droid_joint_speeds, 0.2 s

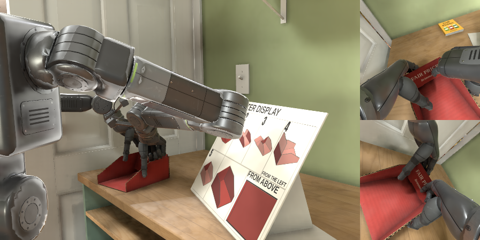R joints 55 50 -74 115 31 -67 62, 469 -177 909, 5 0 -100, 99 13 5, 62, tips 18 -8 123, 16 94 126, 6 44 74, -10 40 66, -22 39 59. L joints 73 8 -85 68 71 -50 37, 530 -119 931, -24 -24 -94, -85 51 9, 96, tips 15 12 123, 21 -100 126, 4 -105 125, -12 -106 122, -28 -104 102. Torso joints 358. Base. Camera -574 -579 1202, 96 27 -13, 27 -96 -3

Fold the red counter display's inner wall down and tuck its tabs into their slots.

[0.00, 0.00, 0.00, -0.01, 0.00, 0.00, 0.00, 0.35, 0.000, 0.000, 0.000, 0.000, 0.000, 0.000, 0.000, 0.000, 0.000, 0.000, 0.000, 0.000, 0.000, 0.000, 0.000, -0.16, 0.01, -0.05, 0.02, -0.36, 0.31, 0.24, 0.15, 0.000, -0.064, 0.016, 0.002, 0.035, 0.004, 0.000, 0.008, 0.005, 0.000, 0.025, 0.000, 0.000, 0.015, 0.010, 0.000, 0.000, 0.000, 0.00]
